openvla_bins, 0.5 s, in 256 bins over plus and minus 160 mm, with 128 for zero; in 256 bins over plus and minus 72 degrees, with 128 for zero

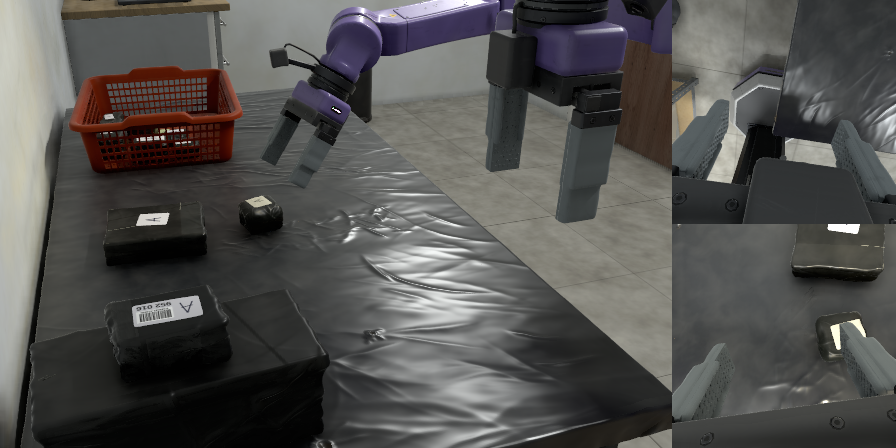R -76 -86 1012, -50 86 12, -47 -39 79, 94. L 159 -36 539, 1 90 45, -30 -42 85, 94. Camera 501, -1 -90 -44

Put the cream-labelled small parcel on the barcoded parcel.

118 134 173 128 127 128 254 128 128 128 128 128 128 255
